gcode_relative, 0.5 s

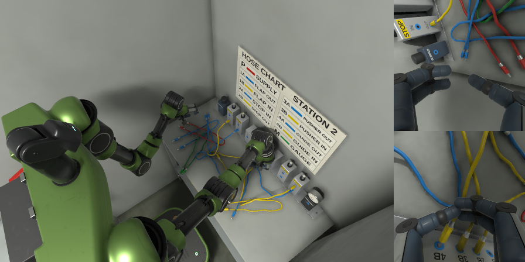R 649 -38 45, -30 17 -94, -51 80 31, 0, tips 0 -6 128, 12 1 129, -12 4 130. L 541 372 150, 64 0 -77, -72 34 -60, 23, tips 0 21 130, 12 -20 130, -12 -20 131. Base. Camera 212 -380 1277, 22 48 -85, 83 -54 -10

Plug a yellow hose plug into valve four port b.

T1 G91 G1 X0.1 Y-2.6 Z1.4 A0.1 B-0.7 C-1.2 S0.4
